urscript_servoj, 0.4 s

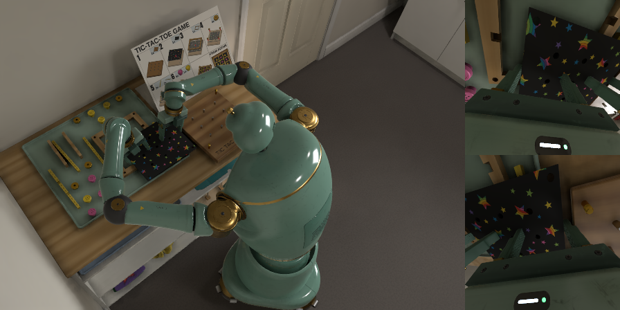R joints 115 13 -83 87 -116 103 53, 573 31 33, 0 23 -97, -18 -96 -22, 77. L joints 121 41 -92 90 142 -106 73, 601 183 34, -8 -21 -97, -16 -96 23, 77. Torso joints 101. Base. Camera -136 663 1386, 29 -44 -85, -79 -61 5
servoj([2.0128, 0.2240, -1.4407, 1.5133, -2.0315, 1.8037, 0.9173]) # right
rq_move(76) # right
servoj([2.1187, 0.7213, -1.6000, 1.5779, 2.4782, -1.8548, 1.2793]) # left
rq_move(76) # left
set_torso([0.101])
set_base([0.000, 0.000, 0.0000])

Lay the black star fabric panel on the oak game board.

servoj([2.0201, 0.2183, -1.4273, 1.5079, -2.0232, 1.7997, 0.9144]) # right
rq_move(81) # right
servoj([2.1298, 0.7159, -1.5934, 1.5750, 2.5026, -1.8543, 1.2851]) # left
rq_move(81) # left
set_base([0.000, 0.000, 0.0003])
